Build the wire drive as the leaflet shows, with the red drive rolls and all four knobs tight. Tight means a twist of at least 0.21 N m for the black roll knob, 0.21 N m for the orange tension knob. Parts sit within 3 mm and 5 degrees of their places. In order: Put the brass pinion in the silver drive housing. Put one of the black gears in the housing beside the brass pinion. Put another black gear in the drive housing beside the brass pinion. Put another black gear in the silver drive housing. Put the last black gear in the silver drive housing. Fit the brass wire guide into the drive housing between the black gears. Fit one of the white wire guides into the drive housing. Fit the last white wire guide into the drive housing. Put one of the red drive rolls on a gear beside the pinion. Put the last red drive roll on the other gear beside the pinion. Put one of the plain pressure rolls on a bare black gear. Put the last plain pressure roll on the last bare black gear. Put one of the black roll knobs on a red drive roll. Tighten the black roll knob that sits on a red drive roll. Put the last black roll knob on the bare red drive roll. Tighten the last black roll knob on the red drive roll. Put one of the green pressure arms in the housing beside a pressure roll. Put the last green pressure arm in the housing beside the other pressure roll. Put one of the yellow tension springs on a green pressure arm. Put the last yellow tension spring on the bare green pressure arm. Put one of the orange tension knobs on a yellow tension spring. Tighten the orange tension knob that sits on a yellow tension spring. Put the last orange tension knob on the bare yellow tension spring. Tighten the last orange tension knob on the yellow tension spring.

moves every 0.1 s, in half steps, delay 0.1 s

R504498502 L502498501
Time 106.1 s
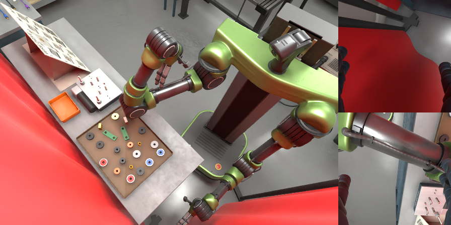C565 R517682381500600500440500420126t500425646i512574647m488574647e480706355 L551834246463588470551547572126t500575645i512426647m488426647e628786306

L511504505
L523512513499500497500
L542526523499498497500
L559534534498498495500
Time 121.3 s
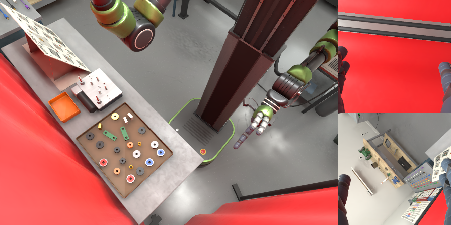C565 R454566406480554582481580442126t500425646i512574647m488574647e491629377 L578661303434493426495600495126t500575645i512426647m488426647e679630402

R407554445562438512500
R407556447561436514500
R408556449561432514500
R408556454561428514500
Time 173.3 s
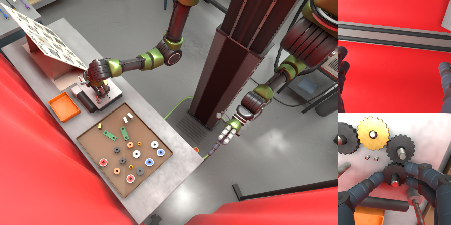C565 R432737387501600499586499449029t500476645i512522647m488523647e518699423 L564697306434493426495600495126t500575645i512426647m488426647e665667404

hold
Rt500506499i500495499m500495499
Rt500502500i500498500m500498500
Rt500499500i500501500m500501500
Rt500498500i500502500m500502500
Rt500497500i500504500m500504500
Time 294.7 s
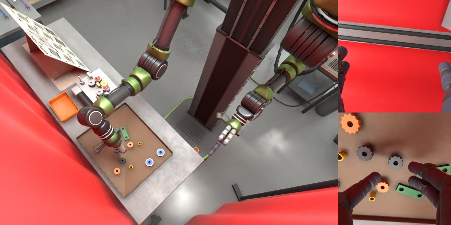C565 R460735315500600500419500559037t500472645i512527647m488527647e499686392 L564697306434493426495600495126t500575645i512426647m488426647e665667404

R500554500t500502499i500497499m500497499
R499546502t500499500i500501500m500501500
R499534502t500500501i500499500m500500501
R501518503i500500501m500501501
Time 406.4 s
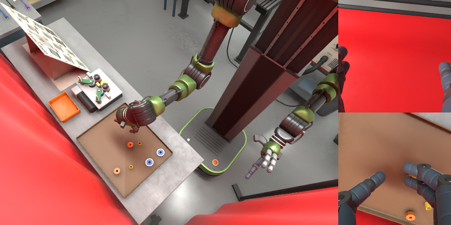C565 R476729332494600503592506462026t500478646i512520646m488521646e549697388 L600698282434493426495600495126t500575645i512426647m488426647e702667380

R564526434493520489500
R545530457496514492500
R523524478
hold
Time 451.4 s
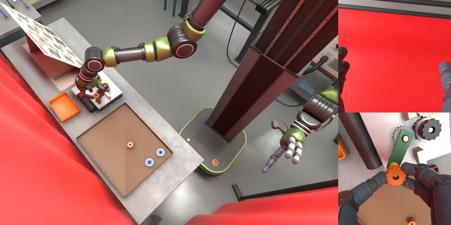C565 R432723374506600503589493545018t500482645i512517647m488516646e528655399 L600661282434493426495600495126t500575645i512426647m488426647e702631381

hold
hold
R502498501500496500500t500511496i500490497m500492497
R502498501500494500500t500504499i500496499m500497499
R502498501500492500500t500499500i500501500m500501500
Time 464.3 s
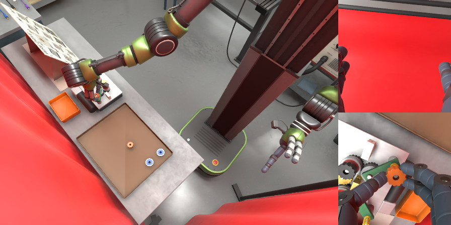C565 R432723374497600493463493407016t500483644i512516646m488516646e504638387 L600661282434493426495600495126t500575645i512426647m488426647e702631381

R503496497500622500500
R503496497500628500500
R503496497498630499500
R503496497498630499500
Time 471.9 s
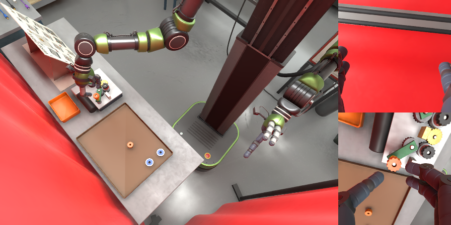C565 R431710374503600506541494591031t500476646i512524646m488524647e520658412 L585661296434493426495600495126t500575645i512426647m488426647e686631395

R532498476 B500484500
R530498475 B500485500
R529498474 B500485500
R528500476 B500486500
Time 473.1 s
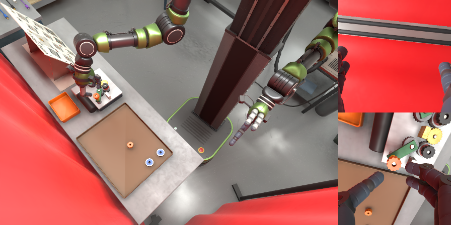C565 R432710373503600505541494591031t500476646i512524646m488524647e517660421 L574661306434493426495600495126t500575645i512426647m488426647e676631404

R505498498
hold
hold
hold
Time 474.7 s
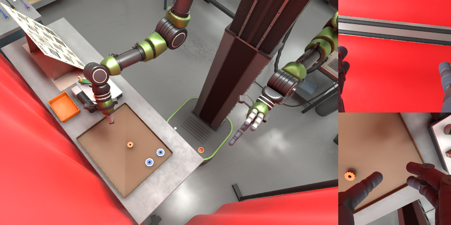C565 R457719343497600506460493591034t500474646i512525646m488525647e517659411 L574661306434493426495600495126t500575645i512426647m488426647e676631405

R578544407498426499500
R578546409498428499500
R574544414498432499500
R558544434498446499500
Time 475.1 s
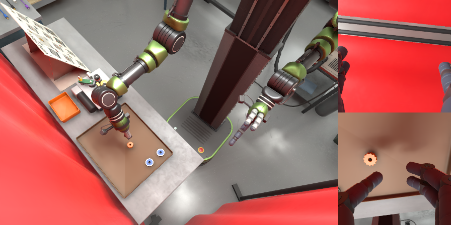C565 R470728327494600504425493566034t500474646i512525646m488525647e514655401 L574661306434493426495600495126t500575645i512426647m488426647e676631405

R539540457500462500500
R520528480
hold
R502502501498498499500
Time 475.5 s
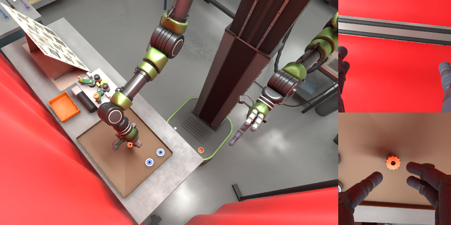C565 R475733321494600504415493552034t500474646i512525646m488525647e513652395 L574661306434493426495600495126t500575645i512426647m488426647e676631405

hold
hold
hold
R501498504 B501501500
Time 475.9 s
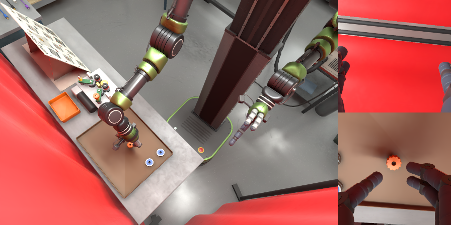C565 R475733321494600503415493552034t500474646i512525646m488525647e513652395 L574661306434493426495600495126t500575645i512426647m488426647e676631405

R502498507 B503502500
R501498509
B502501500
hold
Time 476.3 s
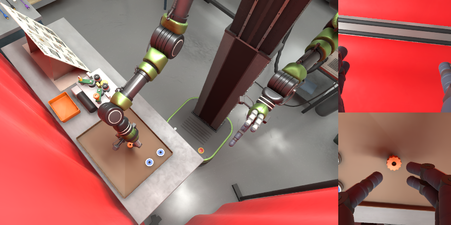C565 R475733321494600503415493552034t500474646i512525646m488525647e513653395 L574661305434493426495600495126t500575645i512426647m488426647e676631404

hold
hold
R501482503
R501470503
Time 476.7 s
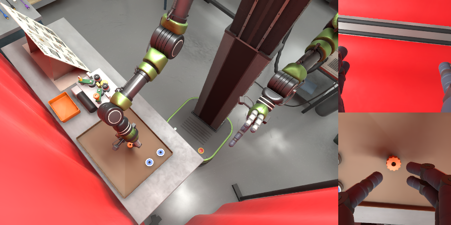C565 R475733321494600503415493552034t500474646i512525646m488525647e513653395 L574661305434493426495600495126t500575645i512426647m488426647e676631403

R501486503
R501514503
R501526503
hold
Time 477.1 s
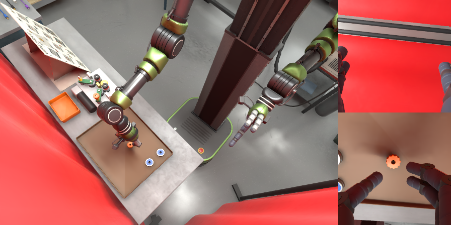C565 R475733321494600503415493552034t500474646i512525646m488525647e513653395 L574661305434493426495600495126t500575645i512426647m488426647e676631403

R502504501500498500500
hold
hold
hold
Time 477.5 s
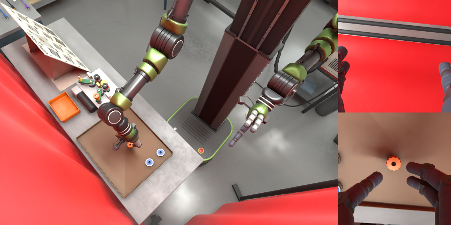C565 R475733321494600503414493551034t500474646i512525646m488525647e513652394 L574661305434493426495600495126t500575645i512426647m488426647e676631403

R503498499 B500499500
R504498495 B499497500
R505498493 B499495500
hold
hold
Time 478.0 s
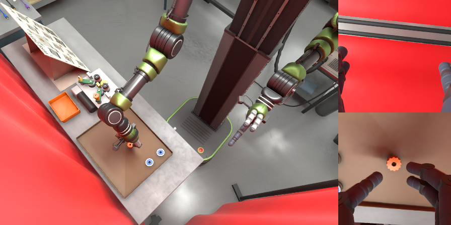C565 R475733321494600503414493551034t500474646i512525646m488525647e512652395 L573661306434493426495600495126t500575645i512426647m488426647e675631405

hold
hold
R504480499
R504468499
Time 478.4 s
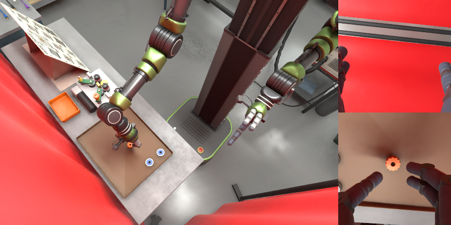C565 R475733321494600503414493551034t500474646i512525646m488525647e512652395 L573661306434493426495600495126t500575645i512426647m488426647e675631405

R504484499
R502514501
R502526501
hold
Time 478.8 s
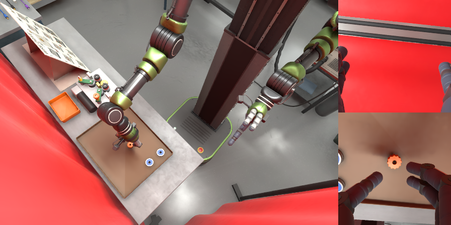C565 R475733320494600503414493551034t500474646i512525646m488525647e512652394 L573661306434493426495600495126t500575645i512426647m488426647e675631405

hold
hold
hold
hold
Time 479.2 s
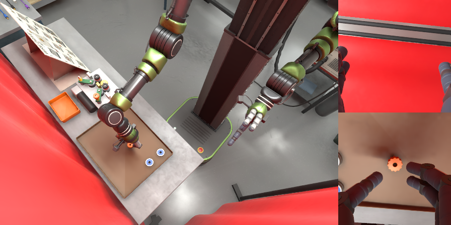C565 R475733320494600503414493551034t500474646i512525646m488525647e512652394 L573661306434493426495600495126t500575645i512426647m488426647e675631405

hold
R499500504
R499500504
hold
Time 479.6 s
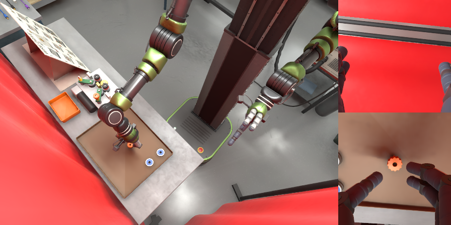C565 R475733320494600503414493551034t500474646i512525646m488525647e512652394 L573661306434493426495600495126t500575645i512426647m488426647e675631405

hold
hold
R501518503
R501538503
R501552503
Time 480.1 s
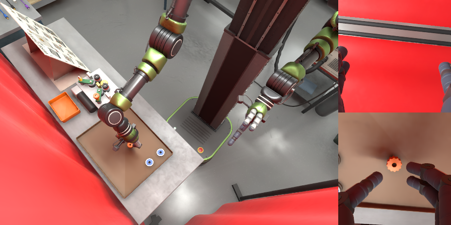C565 R475736321494600503414493551034t500474646i512525646m488525647e511651393 L573661306434493426495600495126t500575645i512426647m488426647e675631405

R501554503
R499546502
R501536503
hold
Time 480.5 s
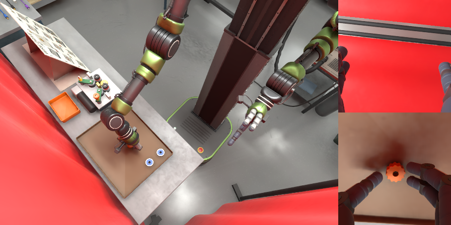C565 R475745321494600503414493551034t500474646i512525646m488525647e508648390 L573661306434493426495600495126t500575645i512426647m488426647e675631405

hold
hold
hold
Rt500505500i500496500m500494500
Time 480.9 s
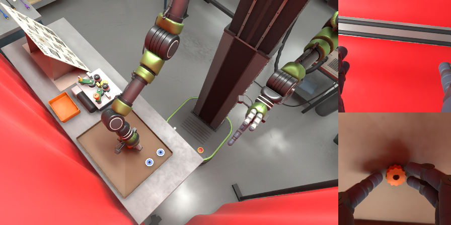C565 R475746321494600503414493551034t500474646i512525646m488525647e508648389 L573661306434493426495600495126t500575645i512426647m488426647e675631405

hold
Rt500505500i500496500m500494500
Rt500505500i500496500m500494500
Rt500505500i500496500m500494500
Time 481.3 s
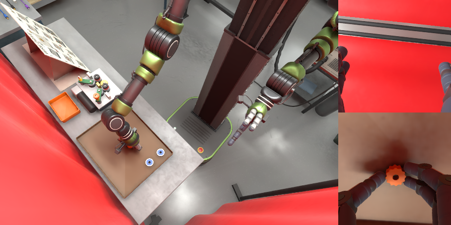C565 R475746321494600503414493551023t500479646i512521646m488519647e508648389 L573661306434493426495600495126t500575645i512426647m488426647e675631405

Rt500503500i500496500m500494500
R501500503t500499500i500499500m500500499
Rt500508497i500495498m500494497
Rt500515493i500490496m500489495
Rt500521491i500486495m500484494
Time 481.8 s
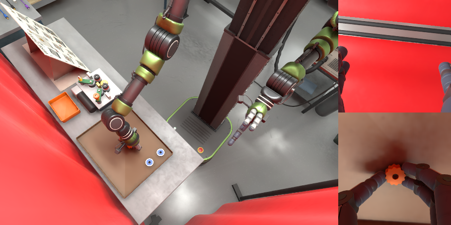C565 R475746321494600503414493551019t500481645i512518646m488516646e508648389 L573661306434493426495600495126t500575645i512426647m488426647e675631405

R500490500t500519492
R500476500t500517493
R501450503i500486495
R503422503
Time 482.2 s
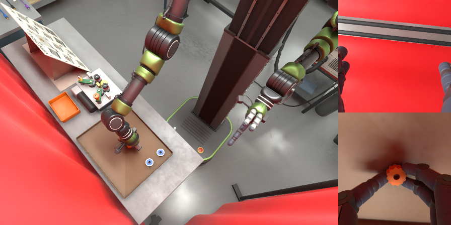C565 R475745320494600503414493551016t500483644i512518646m488516646e508649390 L573661306434493426495600495126t500575645i512426647m488426647e675631405

R501396504500498500500
R498378506500496500500
R486378520496484505500
R467392543487464512500
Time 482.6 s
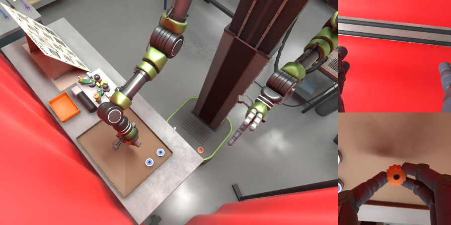C565 R474726321494600502413493550016t500483644i512518646m488515646e514654397 L573661306434493426495600495126t500575645i512426647m488426647e675631405

R448424573478442526500
R432458592473426539500
R424484604477418547500
R420498609488414551500
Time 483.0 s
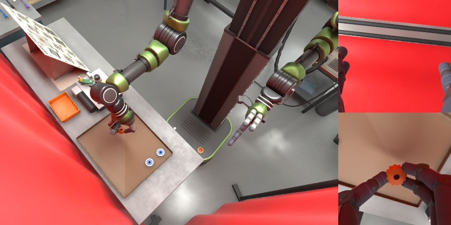C565 R465714332479597485404482520016t500483644i512518646m488515646e519659410 L573661306433493426495600495126t500575645i512426647m488426647e675631405

R418502608502414552500
R416504608516416550500
R415502605526418546500
R413502605534418540500
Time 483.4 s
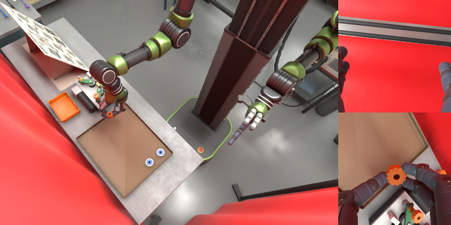C565 R450714350463588470415455472016t500483644i512518646m488515646e522661417 L573661306434493426495600495126t500575645i512426647m488426647e675631405

R413502605542418532500
R412502606547418522500
R412502606551418512500
R410500606552416502500
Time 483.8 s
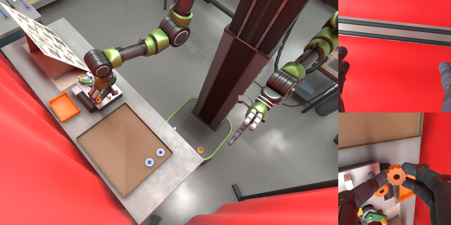C565 R435714368462588472448454427016t500483644i512518646m488515646e518661418 L573661306434493426495600495126t500575645i512426647m488426647e675631405

R409500605550414493500
R407500604547412483500
R409500605541410475500
R409500605533408467500
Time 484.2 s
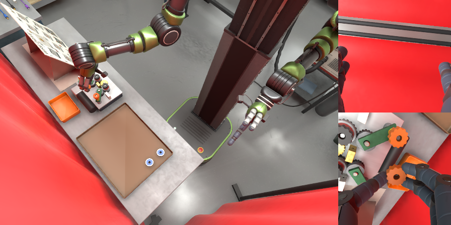C565 R420715386479596482492480402016t500483644i512518646m488515646e506656416 L573661306434493426495600495126t500575645i512426647m488426647e675631405

R422506593524420468500
R440516572515438478500
R465520545509462488500
R485514522503480497500
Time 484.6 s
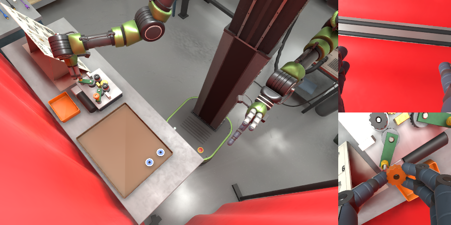C565 R407717401502599490533490406016t500483644i512518646m488515646e493651416 L573661306433493426495600495126t500575645i512426647m488426647e675631405

R497504509
hold
hold
hold
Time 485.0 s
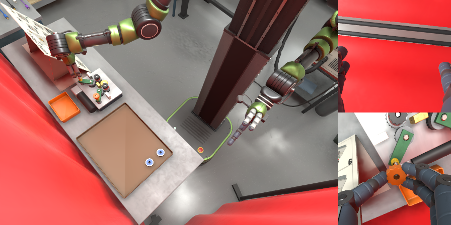C565 R406718402504600491538491408016t500483644i512518646m488515646e493650417 L573661306434493426495600495126t500575645i512426647m488426647e675631405

hold
hold
R503498499
Rt500516494i500485494
hold
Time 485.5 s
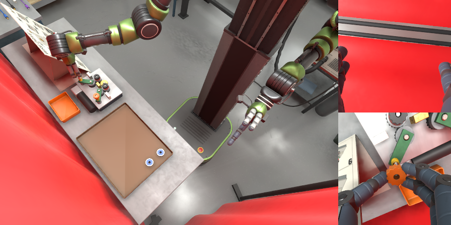C565 R406718402503600491538491408016t500483644i512518646m488515646e493650416 L573661306434493426495600495126t500575645i512426647m488426647e675631405

hold
R505502498
R506506496
R506510496
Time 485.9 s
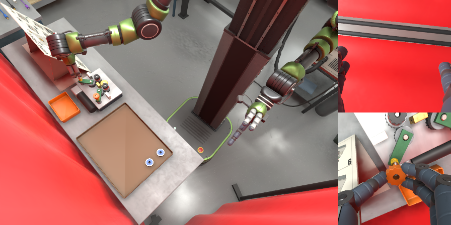C565 R406718402503600491538491408016t500483645i512518646m488515646e493650416 L573661306434493426495600495126t500575645i512426647m488426647e675631405

R505512498
hold
hold
R502500501
